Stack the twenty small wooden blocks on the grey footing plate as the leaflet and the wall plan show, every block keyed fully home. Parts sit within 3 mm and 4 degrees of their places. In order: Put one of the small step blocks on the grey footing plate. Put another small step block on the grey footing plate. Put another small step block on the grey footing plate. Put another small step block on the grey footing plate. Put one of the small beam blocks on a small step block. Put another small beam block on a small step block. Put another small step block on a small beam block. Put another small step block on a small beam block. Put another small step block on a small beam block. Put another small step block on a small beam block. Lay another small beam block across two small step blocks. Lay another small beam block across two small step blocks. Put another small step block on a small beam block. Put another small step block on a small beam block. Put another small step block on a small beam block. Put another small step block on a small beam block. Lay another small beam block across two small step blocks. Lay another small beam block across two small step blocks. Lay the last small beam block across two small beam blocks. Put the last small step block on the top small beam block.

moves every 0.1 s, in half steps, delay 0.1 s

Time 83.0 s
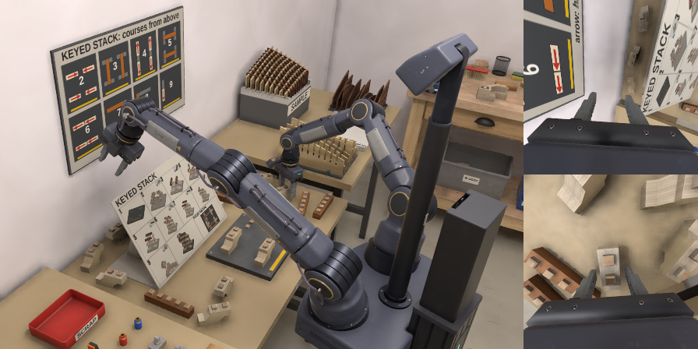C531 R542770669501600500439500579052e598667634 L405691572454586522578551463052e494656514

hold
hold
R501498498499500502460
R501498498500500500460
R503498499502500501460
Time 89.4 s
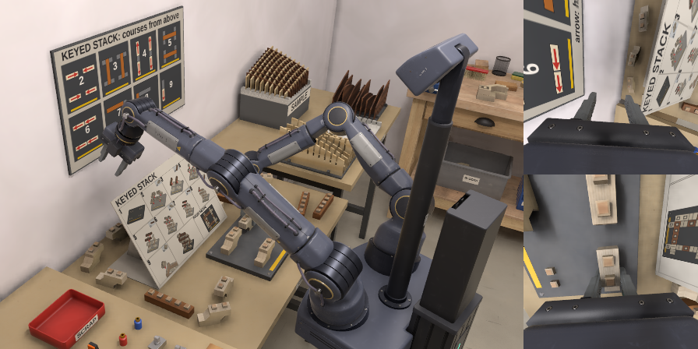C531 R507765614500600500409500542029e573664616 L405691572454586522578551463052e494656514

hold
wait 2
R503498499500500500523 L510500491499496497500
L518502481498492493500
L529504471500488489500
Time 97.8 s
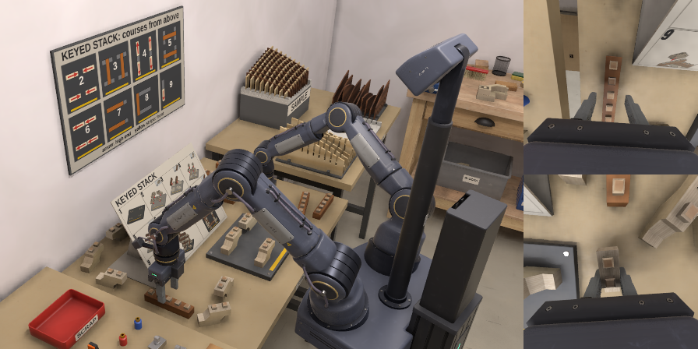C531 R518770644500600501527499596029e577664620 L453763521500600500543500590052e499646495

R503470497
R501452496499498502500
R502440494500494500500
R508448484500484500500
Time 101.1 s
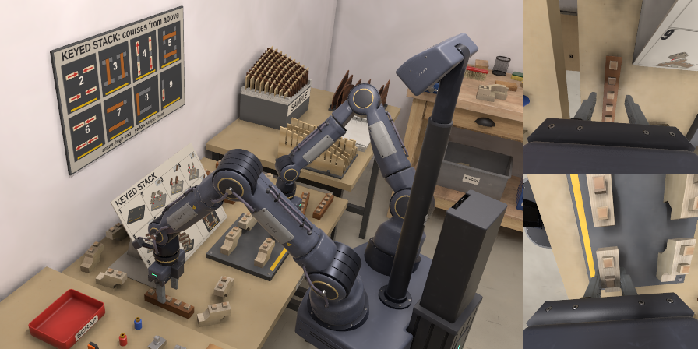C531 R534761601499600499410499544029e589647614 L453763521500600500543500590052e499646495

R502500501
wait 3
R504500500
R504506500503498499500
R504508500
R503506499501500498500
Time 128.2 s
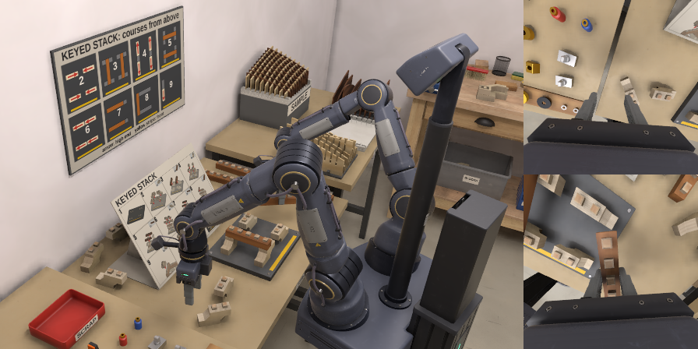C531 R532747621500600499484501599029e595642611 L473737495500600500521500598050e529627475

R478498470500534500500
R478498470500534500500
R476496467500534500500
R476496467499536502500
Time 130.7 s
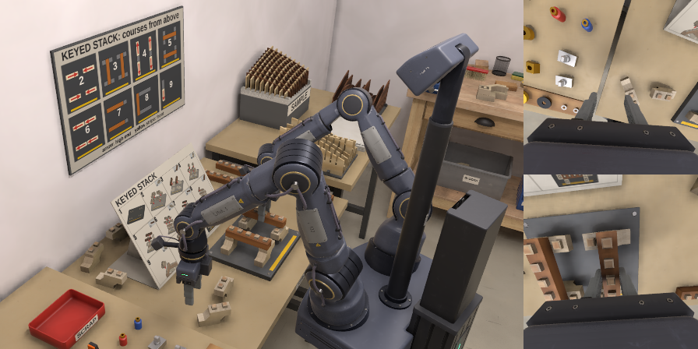C531 R519754606500600500543500590029e579645601 L473737495500600500521500598050e529627475

hold
hold
hold
R503498499
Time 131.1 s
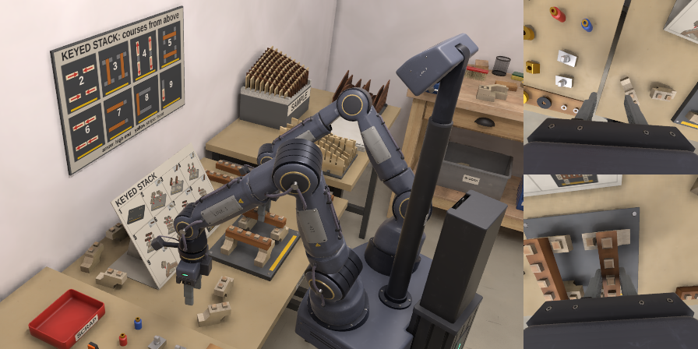C531 R519754606500600500543500590029e579645601 L473737495500600500521500598050e529627475

hold
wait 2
R503500499
hold
hold
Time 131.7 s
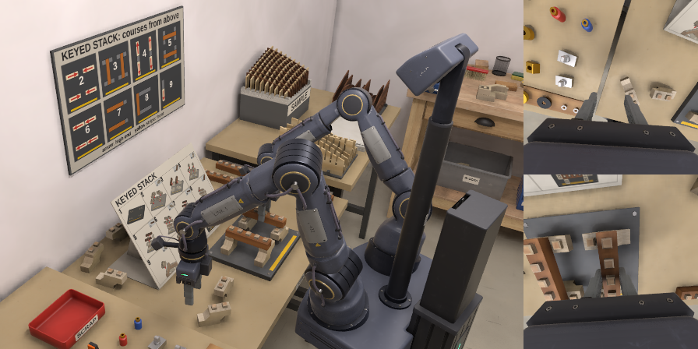C531 R519754606500600500543500590029e579645601 L473737495500600500521500598050e529627475

hold
R502502501
R502502501502498501500
R502504501
R503506499
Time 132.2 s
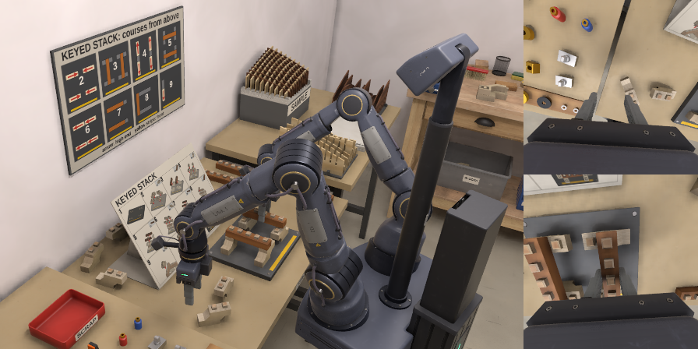C531 R519754606500600500542500591029e579645601 L473737495500600500521500598050e529627475

R503504499
R503504499
R502504501
R502504501
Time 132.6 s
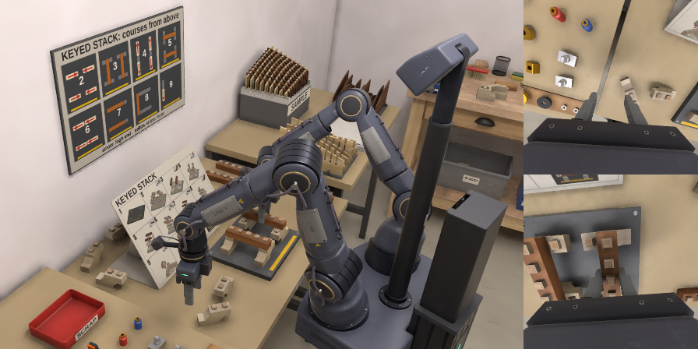C531 R519756606500600500542500591029e578645601 L473737495500600500521500598050e529627475

R502502501
R502504501
R502506501
R502498501
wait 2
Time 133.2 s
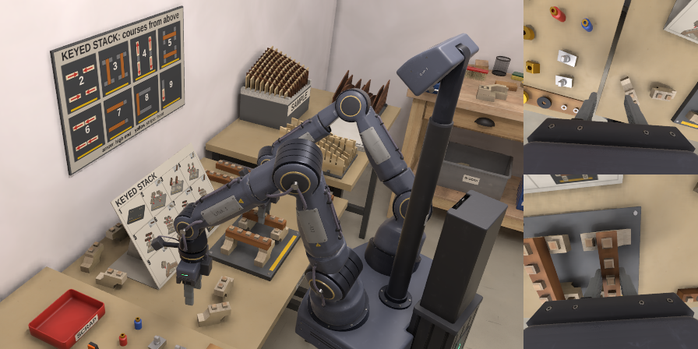C531 R519756606500600500542500591029e578645601 L473737495500600500521500598050e529627475

hold
hold
hold
R502500501
R502502501
hold
hold
R502498501
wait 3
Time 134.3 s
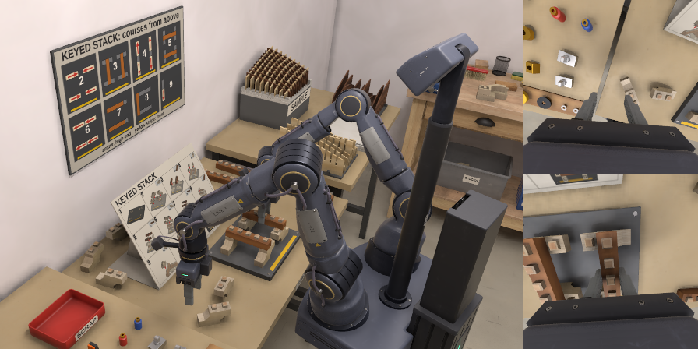C531 R519756606500600500542500591029e578645601 L473737495500600500521500598050e529627475

R503500499500500500521
hold
hold
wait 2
R502498501
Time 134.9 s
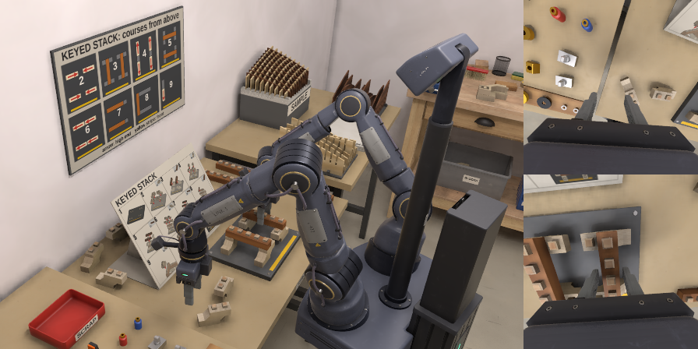C531 R519756606500600500542500591043e578645601 L473737495500600500521500598050e529627475

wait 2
R502496501
R502486501
R500472500
R501456498
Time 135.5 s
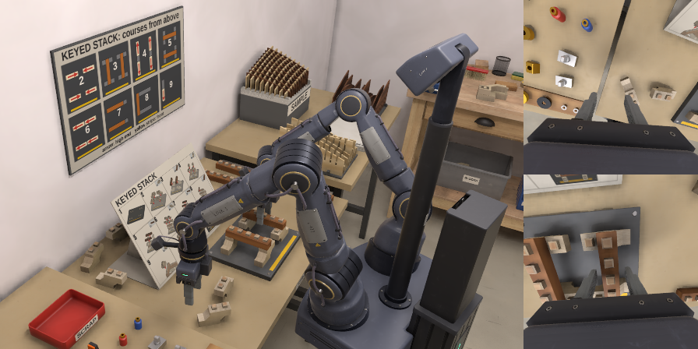C531 R519755606500600500542500591050e579645601 L473737495500600500521500598050e529627475

R501452509499502502500
R495464535499508502500
R487484559500514500500
R482502572501518498500
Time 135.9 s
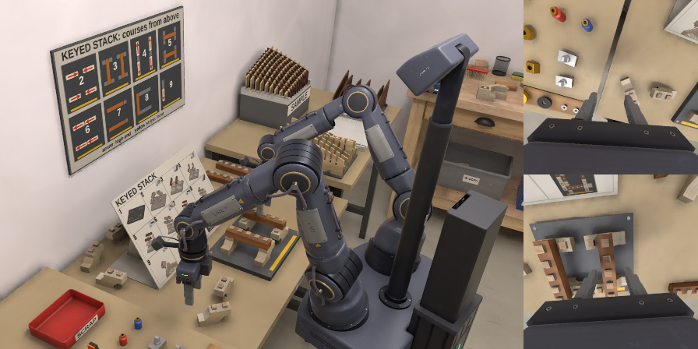C531 R519747608499600500544500590050e583642601 L473737495500600500521500598050e529627475

R483512575500520500500
R484516580500520500500
R483514577500518500500
R482512572500516500500
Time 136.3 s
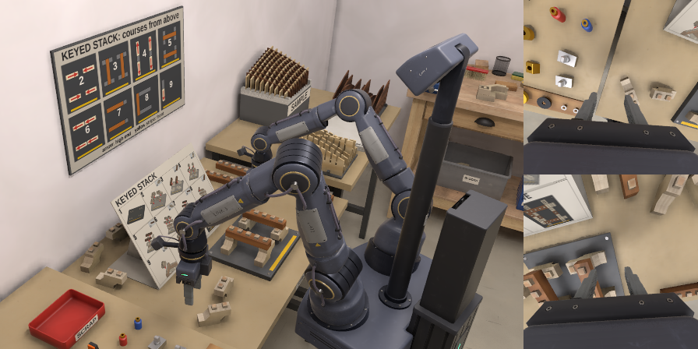C531 R514748626500600500557500582050e579649607 L473737495500600500521500598050e529627475

R485510565501514503500
R488510553501512503500
R491510539500510500500
R493508528500506500500
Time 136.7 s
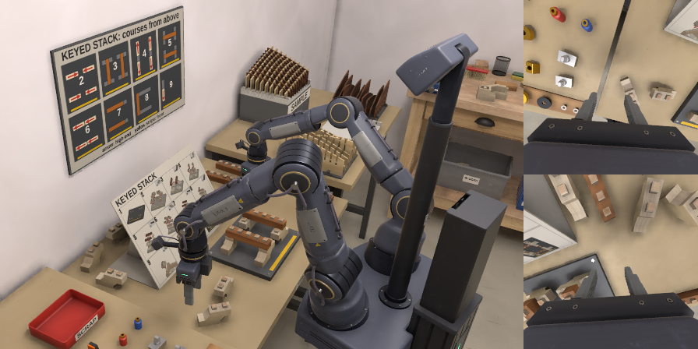C531 R510751640500600500566500575050e575657612 L473737495500600500521500598050e529627474

R496502516502504501500
hold
R502498501500500500500
hold
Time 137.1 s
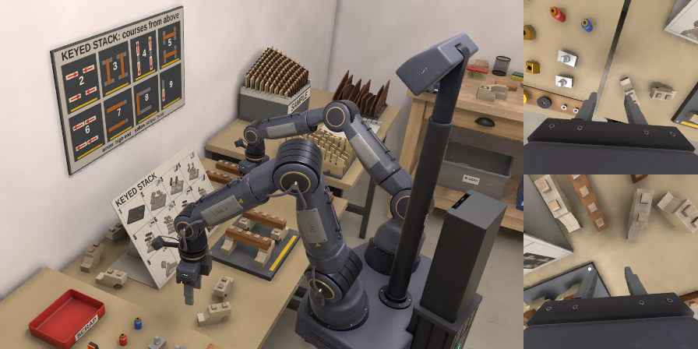C531 R509752644500600500568500573050e573660613 L473737495500600500521500598050e529627474

hold
R503496499 L503496499
R503484499e501488503 L503484499e497486501
R503470499e499472502 L502468501e497470503
R502462501e497464501 L502462501e496462505
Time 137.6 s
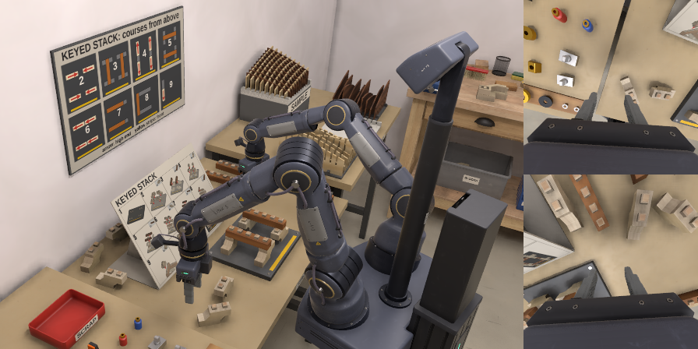C531 R509749644500600500568500573050e574659613 L473735495500600500521500598050e529626474

R502470501e497472501 L502470501e497468503
R502484501 L503484499
hold
R503498499
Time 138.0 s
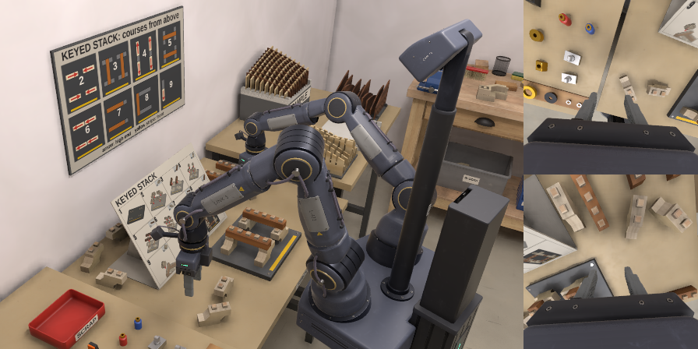C531 R509745644500600500568500573050e573653613 L473730495501600500521500598050e529619474

hold
hold
hold
B507502494
B520506483
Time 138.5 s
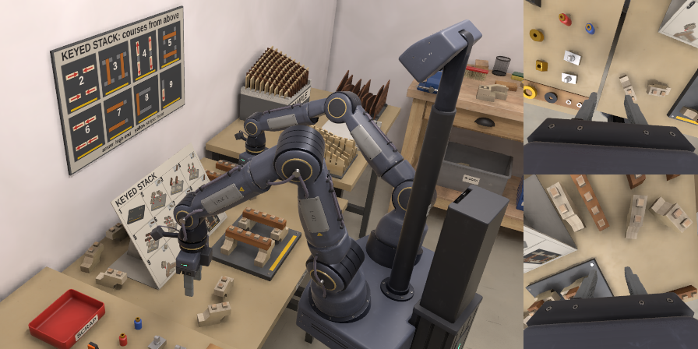C531 R509744644500600500568500573050e573653613 L473730495500600500521500598050e529620474

B535509471
B545511463
B547512461
B543511464
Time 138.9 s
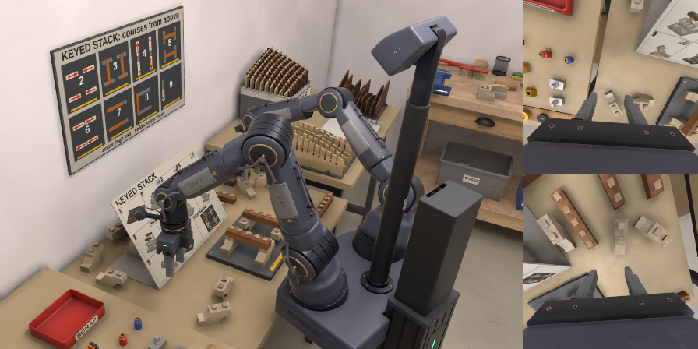C531 R507745660500600500575500566050e569653622 L457730515500600500531500595050e513620487

B532508474
B517504486
hold
hold
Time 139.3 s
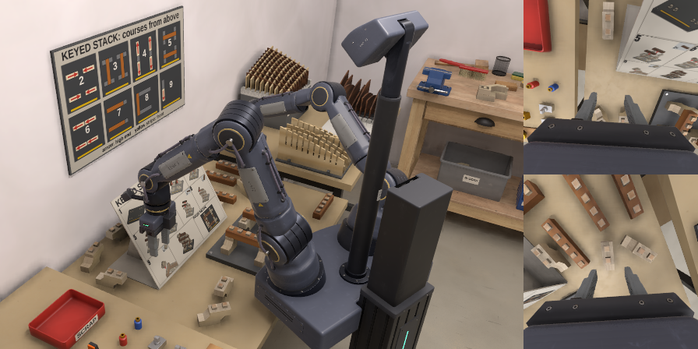C531 R505745672500600500579500561050e565652631 L446730530501600499537500593050e499620500

hold
hold
hold
hold
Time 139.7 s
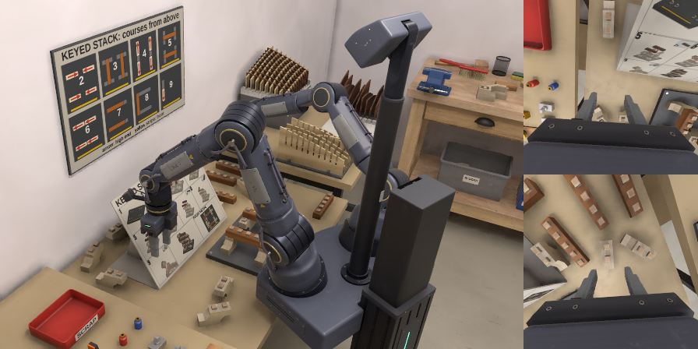C531 R506745671500600500579500561050e565653631 L447730530500600500537500593050e499620501

hold
R503500499 L494500498502500501504
R501504498 L482504497503498499500
R501506498 L469506496505498498500
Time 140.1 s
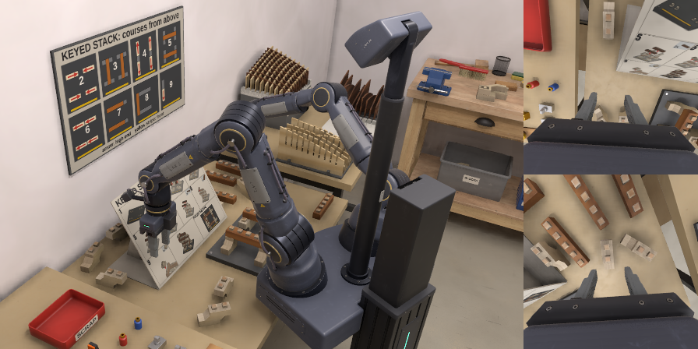C531 R506745671500600500579500562050e565653631 L446730530500600500537499593050e499620501

R501508498 L460508497507498498500
R501510498 L448508495510496497500
R501512498 L441510492512496498500
R501514498 L438512493512496498500
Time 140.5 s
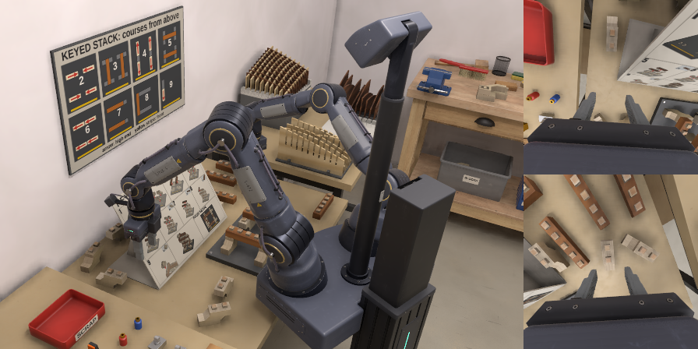C531 R506747671500600500579500561050e564654631 L436732529503600506534493594054e492622505

R501514496 L436512492512496496500
R501512498 L438512495510496497500
R501512498 L439514497510496497500
R503512499 L445522504510496497500
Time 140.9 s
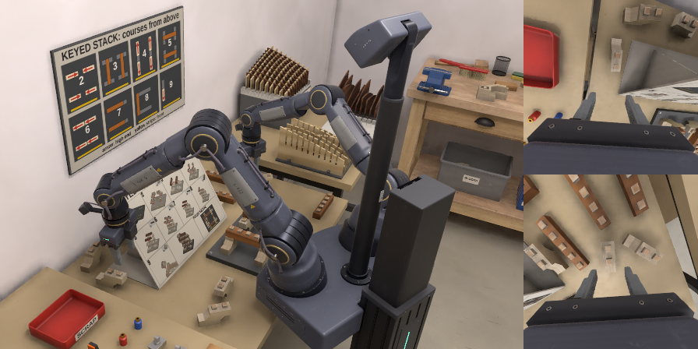C531 R505750671500600500579500561050e563655632 L421735528505599515531485594054e481629508

R501512498 L448532512507496498500
R501512498 L457540522504498500500
R501512498 L468544526
R503510497 L476544527
